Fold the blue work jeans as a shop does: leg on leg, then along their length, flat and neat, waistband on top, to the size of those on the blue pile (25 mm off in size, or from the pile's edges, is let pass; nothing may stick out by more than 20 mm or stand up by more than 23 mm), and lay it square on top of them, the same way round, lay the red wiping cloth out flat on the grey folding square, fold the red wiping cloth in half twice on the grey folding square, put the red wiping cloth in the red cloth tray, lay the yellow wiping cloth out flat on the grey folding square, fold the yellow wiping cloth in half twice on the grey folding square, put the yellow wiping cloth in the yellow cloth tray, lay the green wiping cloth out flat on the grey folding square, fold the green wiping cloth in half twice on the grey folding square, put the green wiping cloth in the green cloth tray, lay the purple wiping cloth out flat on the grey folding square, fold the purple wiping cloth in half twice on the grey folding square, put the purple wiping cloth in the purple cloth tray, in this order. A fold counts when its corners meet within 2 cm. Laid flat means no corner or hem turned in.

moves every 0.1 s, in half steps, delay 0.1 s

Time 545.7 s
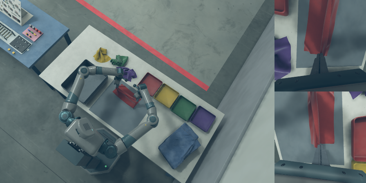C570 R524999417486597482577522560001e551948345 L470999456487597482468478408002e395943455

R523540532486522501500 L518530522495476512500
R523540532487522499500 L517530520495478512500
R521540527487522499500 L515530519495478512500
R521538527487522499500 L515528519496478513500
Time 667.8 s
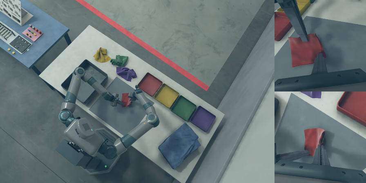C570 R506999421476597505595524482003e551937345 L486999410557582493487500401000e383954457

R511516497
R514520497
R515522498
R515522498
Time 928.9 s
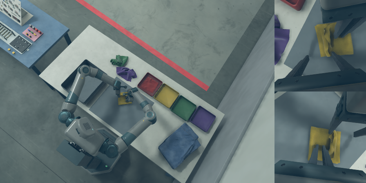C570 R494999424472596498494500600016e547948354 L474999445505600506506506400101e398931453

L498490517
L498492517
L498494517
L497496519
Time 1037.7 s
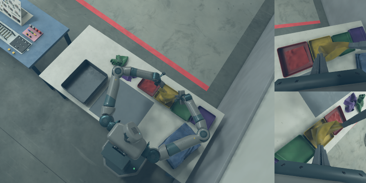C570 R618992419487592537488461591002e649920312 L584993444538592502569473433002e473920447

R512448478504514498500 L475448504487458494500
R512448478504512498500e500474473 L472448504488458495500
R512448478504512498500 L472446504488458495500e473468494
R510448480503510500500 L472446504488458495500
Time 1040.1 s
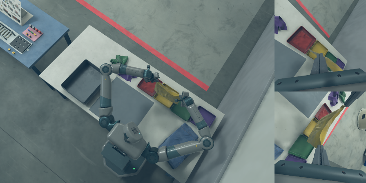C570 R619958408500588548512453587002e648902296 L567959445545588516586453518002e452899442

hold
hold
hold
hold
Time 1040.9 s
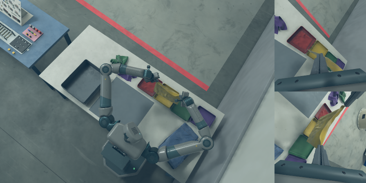C570 R619958408500588548512453587002e648902296 L567959445545588516586453518002e451899442

B482523500
L487494499 B476530500
B470537500
B465543500
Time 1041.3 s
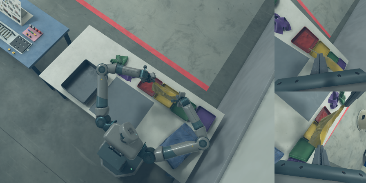C570 R609958407499588548512453587002e637902295 L557959445545588516586453518002e440899441

B462549499
B459552499
B457554500
B456555500
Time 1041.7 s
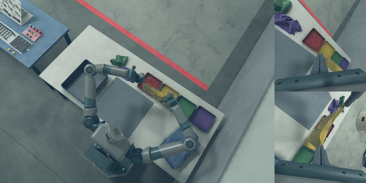C570 R584958406500588548512453587002e612902293 L532958443545588516586453518002e416899440

B457555500
B458553500
B460549500
B464545500
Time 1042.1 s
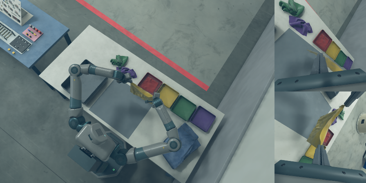C570 R554958405500588548512453587002e583902292 L502958442545588516586453518002e387899439

B468540500
B474533500
B480526500
B486518500
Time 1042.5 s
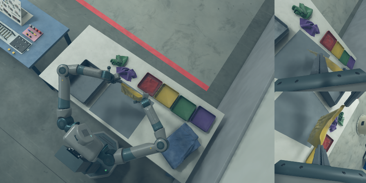C570 R532958403500588548512453587002e561902291 L480958441545588516586453518002e365899437

B492509500
hold
hold
hold
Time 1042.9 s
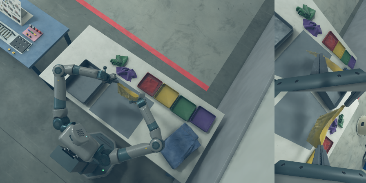C570 R526958403500588548512453587002e555902291 L474958440545588516586453518002e359899437

hold
hold
hold
hold
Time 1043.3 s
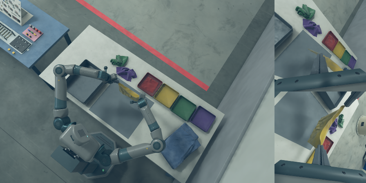C570 R527958403500588548512453587002e555902290 L475958440545588516586453518002e359899437

hold
hold
hold
R500500494500504500500 L504500498500502500500
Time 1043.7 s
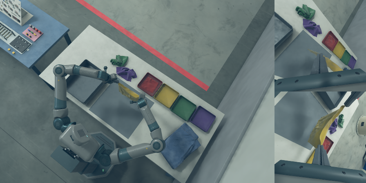C570 R527958403500588548512453587002e555902290 L475958440545588516586453518002e359899437

R498502490500508500500 L514502499500506500500
R501506482499514501500 L530508500499512501500
R500510476499522501500 L544512502496518502500
R501514469497530500500 L560516503494524503500
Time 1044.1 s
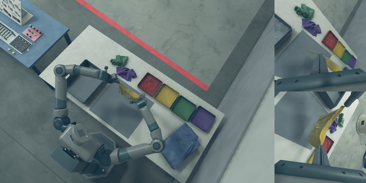C570 R527959402501588548515453587002e555902290 L476959440545588514587453516002e361900437

R501516463497536500500 L571518505494528503500
R504518457496540502500 L580520508494534503500
R505522453496544502500 L587522509494536503500
R505524450496546502500e493482496 L591522507493538502500
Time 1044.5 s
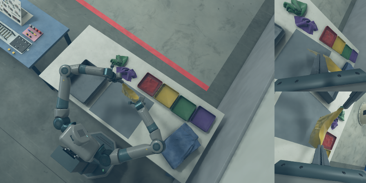C570 R527961397509589546530454584002e555900288 L487962441544589505589455505002e371904439

R503524449496548502500 L591520507493538502500
R503522449494546500500 L588520507494536503500
R502522450494544500500 L584518506494534503500
R502520453494538500500 L577518505494530503500
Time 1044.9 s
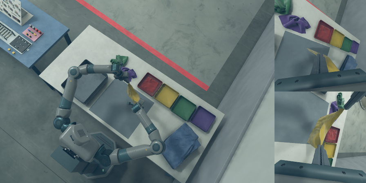C570 R528966389519590540550456574002e554897287 L501965443542590492590457488002e387912438

R501518460496534502500 L565516506496526502500
R500514467497526500500 L550514502497520500500
R499508477499518501500 L534510501497514500500
R497502486500510500500 L517506499500508500500
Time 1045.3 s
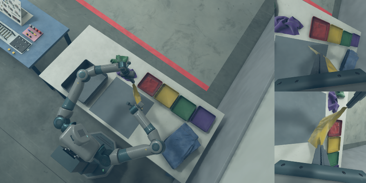C570 R529969383525591534564458564002e553896287 L512968444539591483588458476002e403917434

R497500494500506500500
R497498497
hold
hold
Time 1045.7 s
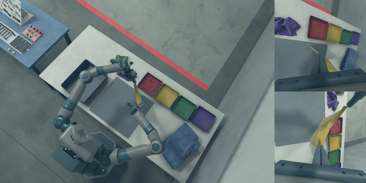C570 R529969381527591533567458561002e553896287 L515969444538591482587458473002e407919433

hold
hold
L499496499
hold
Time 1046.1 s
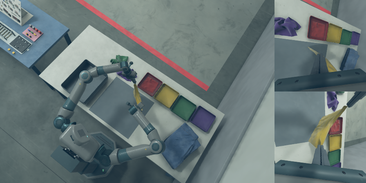C570 R529969381527591532567458561002e553896287 L515969444538591482587458473002e407919433

hold
L497498500
hold
hold
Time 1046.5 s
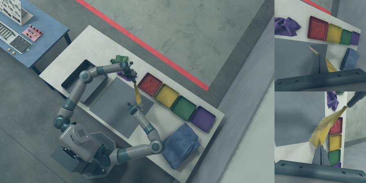C570 R529969381527591533567458561002e553896287 L515969444538591482587458473002e407919433

hold
hold
hold
hold
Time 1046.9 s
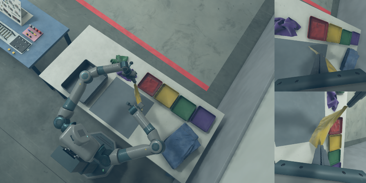C570 R529969381527591533567458561002e553896287 L515969444538591482587458473002e407919433

hold
hold
hold
R496502499 L496500499e507500495
R494506497e497500506 L494506497
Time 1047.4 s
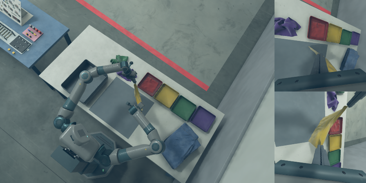C570 R529969381527591533567458561002e553896287 L515969444538591482587458473002e407919433

R491512498 L493512496
R487516496 L490516496
R483520495 L486522495
R478524494 L478524494500502500500
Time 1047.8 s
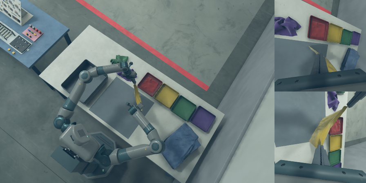C570 R528971381527591533567458561002e553895287 L514971444538591482587458473002e406919433

R470528494499498499500 L469526493501504499500
R461530492498496496500 L460528491503506497500
R451534491498494496500 L450532490504506496500
R444538490498494496500 L444536487503506494500
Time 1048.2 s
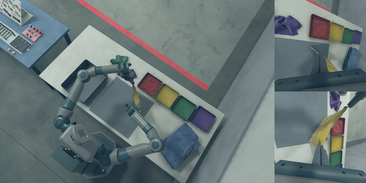C570 R524976380528591532566458562002e553896290 L510976443538591482586458471002e402921436

R441544487498494496500 L441544487
R441550487498496496500 L441550487503504497500e439522523
R441558487498496496500e485510564 L440558486504504498500
R440562486498498496500 L441562484504504498500
